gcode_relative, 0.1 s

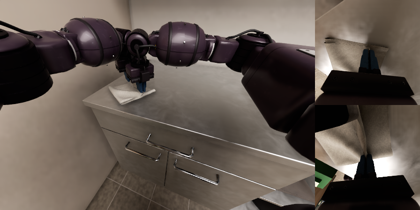R 741 -137 941, 12 1 -99, 15 -99 0, 3. L 873 -111 941, 12 1 -99, 16 -99 1, 3. Camera 340 -35 1165, 72 -32 -62, -41 -91 0

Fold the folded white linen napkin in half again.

T1 G91 G1 X1.0 Y-3.4 Z-5.1 A0.0 B0.0 C0.0 S4.9
T2 G91 G1 X0.6 Y-4.1 Z-5.0 A0.0 B0.0 C0.0 S4.8
